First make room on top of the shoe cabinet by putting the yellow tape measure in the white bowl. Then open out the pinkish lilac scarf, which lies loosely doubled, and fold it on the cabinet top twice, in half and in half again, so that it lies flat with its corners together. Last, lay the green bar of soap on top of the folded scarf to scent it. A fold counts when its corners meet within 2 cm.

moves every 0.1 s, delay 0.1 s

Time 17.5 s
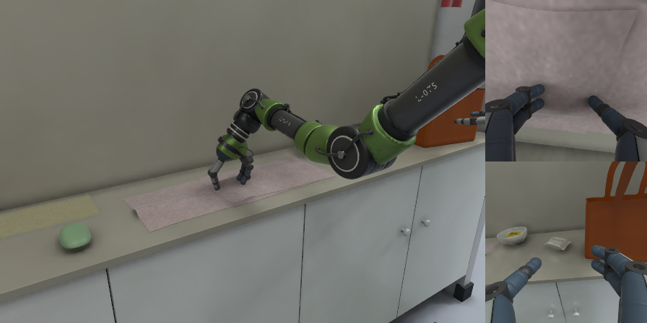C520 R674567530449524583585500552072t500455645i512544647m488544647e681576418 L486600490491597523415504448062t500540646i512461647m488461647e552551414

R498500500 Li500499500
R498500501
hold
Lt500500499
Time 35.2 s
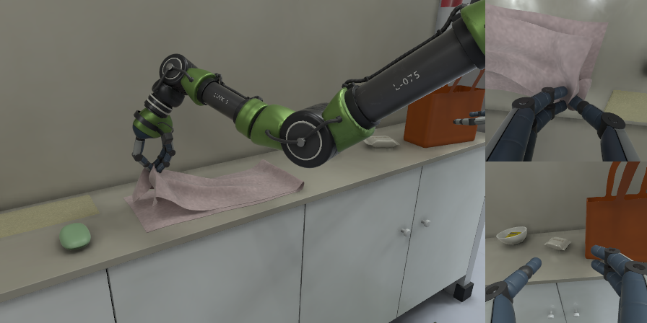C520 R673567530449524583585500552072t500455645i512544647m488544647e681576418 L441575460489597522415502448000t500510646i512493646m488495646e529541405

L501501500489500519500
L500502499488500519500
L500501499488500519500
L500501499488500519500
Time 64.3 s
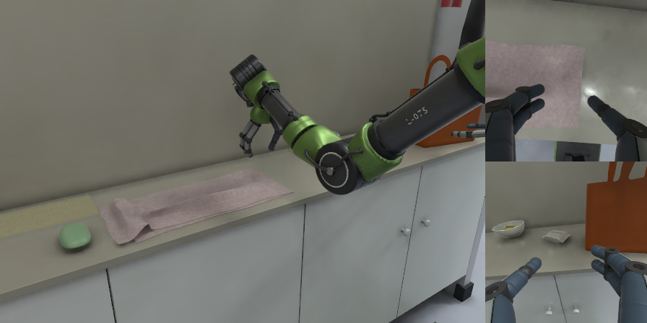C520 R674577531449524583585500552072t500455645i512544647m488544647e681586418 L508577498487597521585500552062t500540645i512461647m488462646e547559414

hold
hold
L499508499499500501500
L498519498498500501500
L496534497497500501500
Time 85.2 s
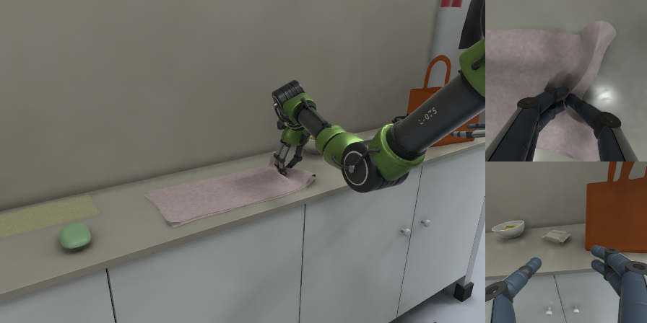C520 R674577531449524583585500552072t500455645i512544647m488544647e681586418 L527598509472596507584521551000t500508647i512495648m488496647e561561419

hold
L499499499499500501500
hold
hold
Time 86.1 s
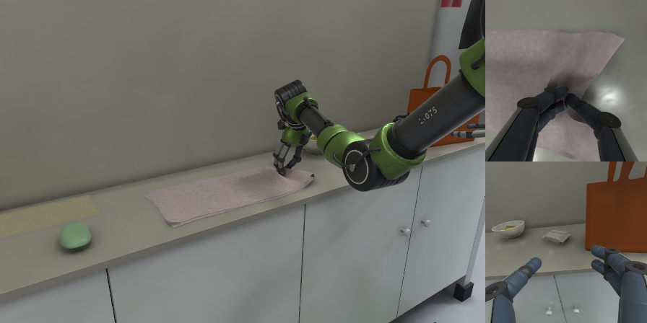C520 R674577531449524583585500552072t500455645i512544647m488544647e681586418 L527598509469595506583524551000t500508647i512495648m488495647e562561419

L502499500503500495500t500515500i500484500m500484500
L503499501503500495500t500509500i500490500m500491500
L503499500503500494500t500503500i500496500
L503497500503500495500
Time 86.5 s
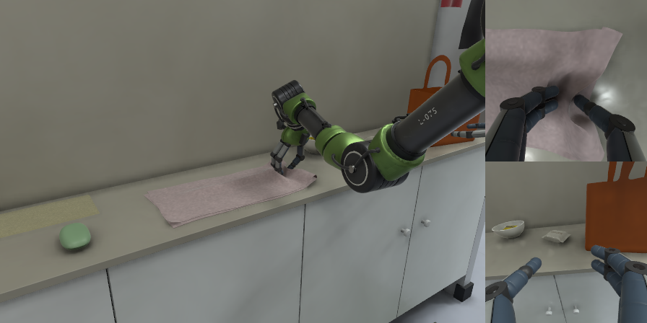C520 R674577531449524583585500552072t500455645i512544647m488544647e681586418 L527598510473596508584519551021t500520645i512481647m488481646e561561419

L502493500504500495500i500501500
L501487500504500495500
L500478500504500494500
L497470499503500494500
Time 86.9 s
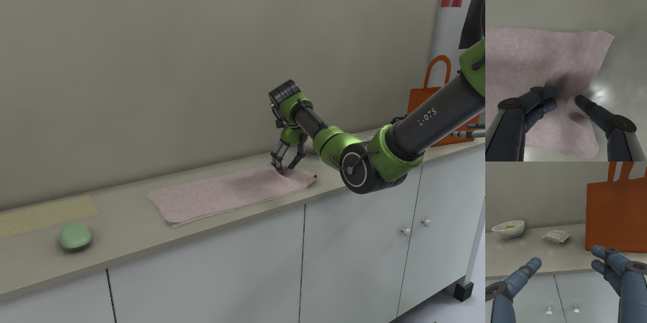C520 R674577531449524583585500552072t500455645i512544647m488544647e681586418 L528596510480597512585511552024t500521645i512480646m488480646e560561418

L492463498503500495500
L488461497503500495500
L488465497503500496500
L489473497502500496500
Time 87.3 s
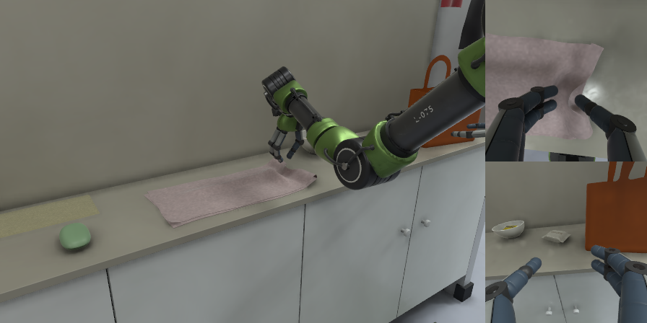C520 R674577531449524583585500552072t500455645i512544647m488544647e681586418 L526586510486598516585504552024t500521645i512480646m488480646e557559419

L493482498
hold
hold
hold
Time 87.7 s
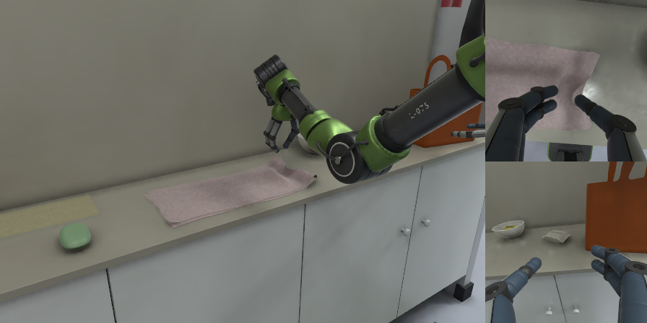C520 R674577531449524583585500552072t500455645i512544647m488544647e681586418 L524579510489598517585500552024t500521645i512480646m488480646e554556420

hold
R493498498497500498500t500501500 L493499494500500501500t500505500i500495500m500495500
R485497497494500496500i500499500m500499500 L484499489500500502500t500513500i500487500m500487500
R472496495489500494500 L470499481500500503500t500515500i500484500m500485500
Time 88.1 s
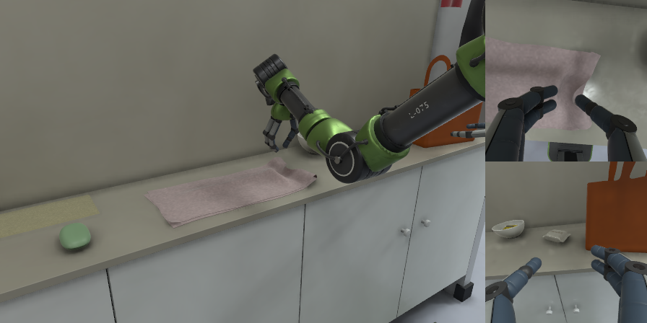C520 R673577531450526583585500552071t500455645i512544647m488544647e681586418 L523579509489598517585501552028t500523645i512478646m488478646e553556420

R461495493485499492500 L458500474500500504500i500488500
R452494492482499490500 L450500468500501505500t500506500
R448493492480499490500 L445500465500501506500
R447493492479499489500 L444499464499500506500
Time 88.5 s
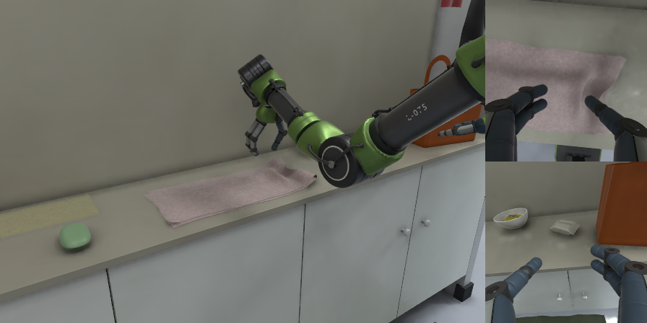C520 R660576529452544576585501552070t500456645i512543647m488544647e681586418 L509579501484597517585505552054t500536645i512465646m488465646e549557417

R447493493479499489500 L444499464499500506500
R447493493479499489500 L444499464499500506500
R447493493479499490500 L443500464499500506500
R447493493479499490500 L443503464498500506500
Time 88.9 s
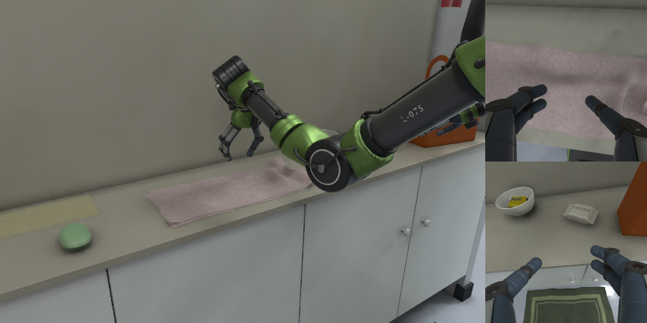C520 R645575527458564565585503553070t500456645i512543647m488544647e681585427 L493579491479596517585510552055t500537645i512465646m488464646e542556412

R446494493479499490500 L444506464498500506500
R445495493480499490500 L445510464497500506500
R443496492481499492500 L445512465497500506500
R441498490484499495500 L445513465496500506500
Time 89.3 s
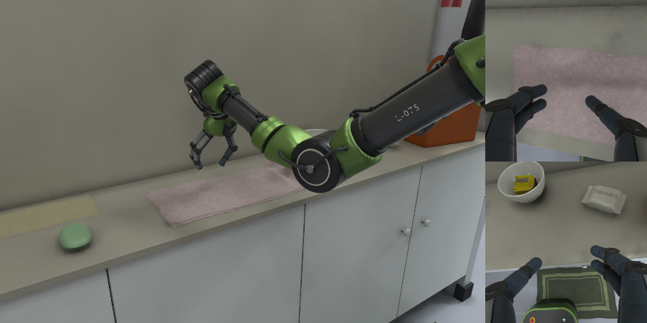C520 R625574524467583545585506552070t500456645i512543647m488544647e676583442 L471581479472595515584517551055t500537645i512464646m488464646e534554408

R438501488487499499500 L446513465496500505500
R436504487490498501500 L446514465496499505500
R434505486491498503500 L447513465496499506500
R434506486491498504500 L450515467496500506500
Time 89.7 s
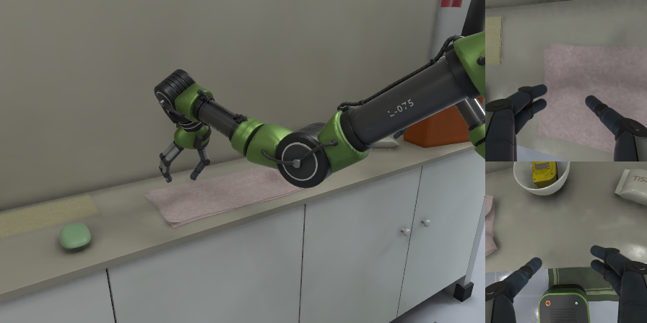C520 R604574521469590531585511552070t500456645i512543647m488544647e667579450 L453586468467594511583524551055t500537645i512464646m488464646e527550404

R434506486492499504500 L454515470496500505500
R434506487492499504500 L465517477497500504500
R434506487492499504500 L478517484
R435506487492499504500 L489516491
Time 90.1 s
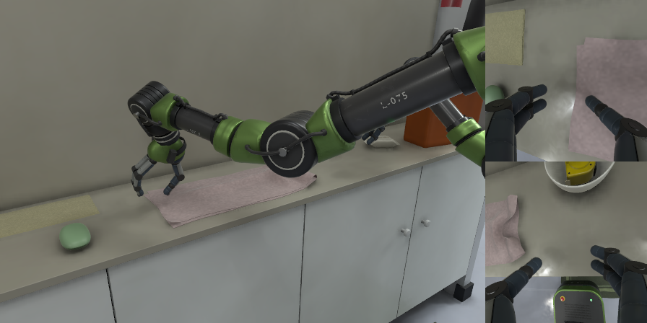C520 R582577516465591522584519551070t500456645i512543647m488544647e658576453 L438592458462592507582530550055t500537645i512464646m488464646e519543401

R435506487492498505500 L496511496
R435506487492499505500 L500506498
R434506487492499505500
R435507487492499504500
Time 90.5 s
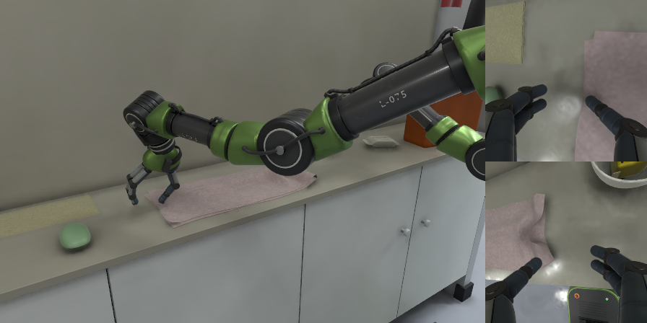C520 R560579512461591512582528550070t500456645i512543647m488544647e649572456 L436596457461592506581531549055t500537645i512464646m488464646e518542401

R436508488492499504500
R442512489493499504500
R450516491495499503500
R461522493
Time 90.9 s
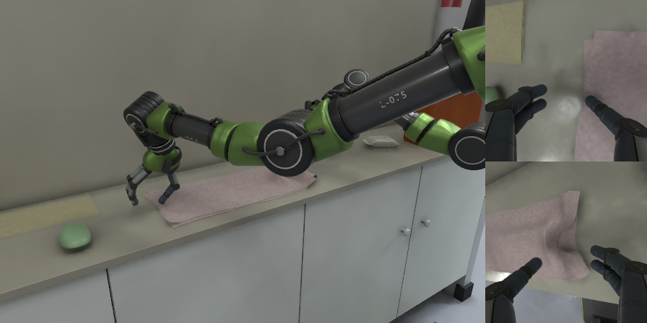C520 R538582508458591503580535549070t500456645i512543647m488544647e638565459 L436596457461592506581531549055t500537645i512464646m488464646e518543401

R469526495
R478526497
R485524498
R492519499
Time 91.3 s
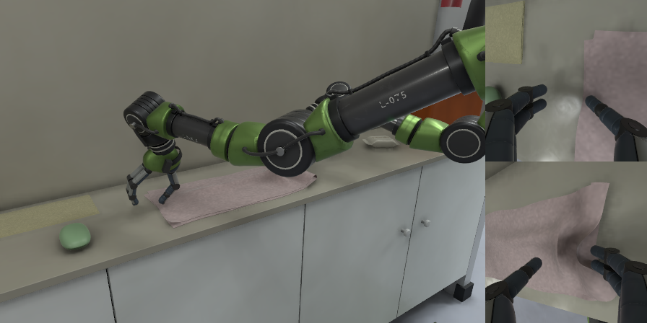C520 R528591506458591502580536548070t500456645i512543647m488544647e632561459 L436596457461592506581531549055t500537645i512464646m488464646e518543401

R497516499
R500512499
R502508499
R502504499
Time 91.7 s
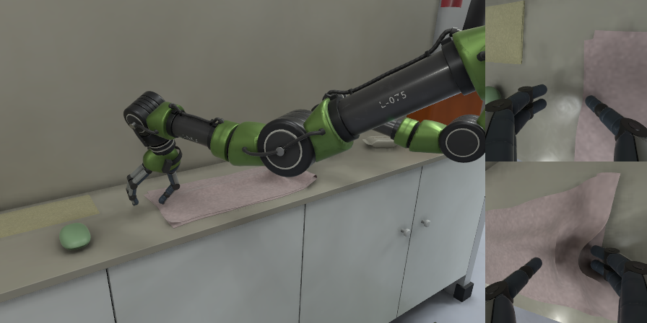C520 R526596506457590502579537548070t500456645i512543647m488543647e631560459 L436596457461592506581531549055t500537645i512464646m488464646e518543401

L501499500
L501499500
hold
hold
hold
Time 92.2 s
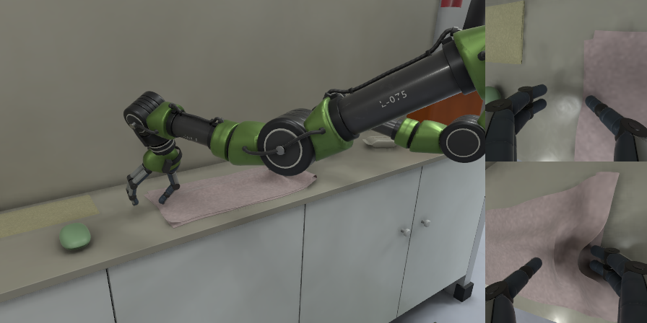C520 R526596506457590502580536549069t500456645i512543647m488542646e631560459 L436596457461592506581531549055t500537645i512464646m488464646e518542401

Rm500502501
L502498500
hold
Rm500503501 L503498500
R501502499499500501500
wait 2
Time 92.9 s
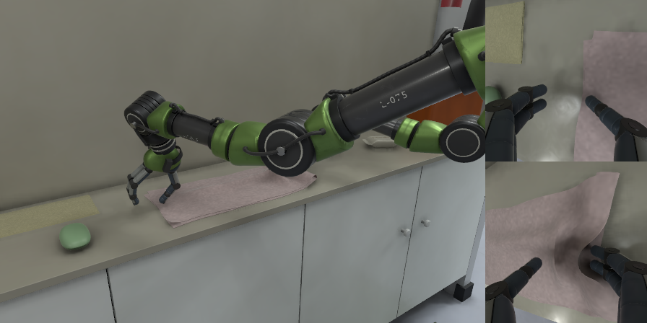C520 R526596506457590502580536549070t500456645i512543647m488542647e631560459 L436596457461592506581531549055t500537645i512464646m488464646e518543401

hold
L499501498
L497502497
Rm500503500 L496503497
L497503497
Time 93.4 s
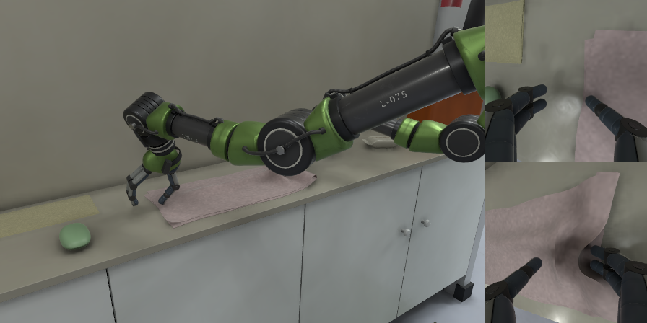C520 R526596506457590502579537548070t500456645i512543647m488543647e631560459 L435596457461592506581531549055t500537645i512464646m488464646e518542401

L498504497
R502503499m500503501 L498503497
L495502496
L492501494
